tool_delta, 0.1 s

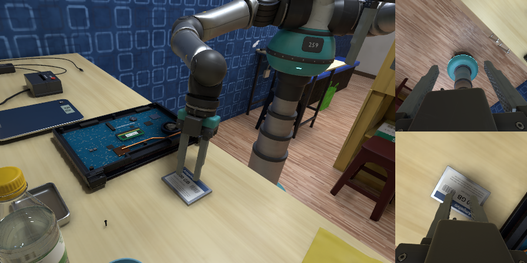R 15 361 416, -9 97 -22, -92 0 38, 30. L 353 95 472, 0 100 0, -100 0 5, 80. Camera 398, 5 52 85, 100 -10 0

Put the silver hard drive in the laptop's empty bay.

R503497500504501483540 L500500500
